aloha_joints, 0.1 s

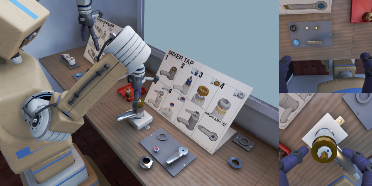R joints 140 21 -126 104 -63 37 -55, 396 -214 115, 0 0 -100, -72 -69 0, 64, tips 0 -41 145, 0 40 146. L joints 155 1 -126 75 -84 66 -123, 382 148 271, 0 0 -100, 0 -100 0, 126, tips 0 75 146, 0 -74 147. Torso joints 380. Base. Camera -17 -727 677, 50 61 -62, 77 -64 0
[2.698, 0.012, -2.199, 1.312, -1.460, 1.156, -2.146, 1.00, 0.000, 0.075, 0.146, 0.000, -0.074, 0.147, 2.441, 0.362, -2.204, 1.818, -1.100, 0.646, -0.962, 0.51, 0.000, -0.041, 0.145, 0.000, 0.040, 0.146, 0.380, 0.000, 0.000, 0.000]

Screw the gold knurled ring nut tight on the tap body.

[2.695, 0.014, -2.196, 1.314, -1.459, 1.152, -2.142, 1.00, 0.000, 0.075, 0.146, 0.000, -0.074, 0.147, 2.454, 0.351, -2.235, 1.819, -1.064, 0.655, -1.412, 0.51, 0.000, -0.041, 0.146, 0.000, 0.040, 0.146, 0.380, 0.000, 0.000, 0.000]
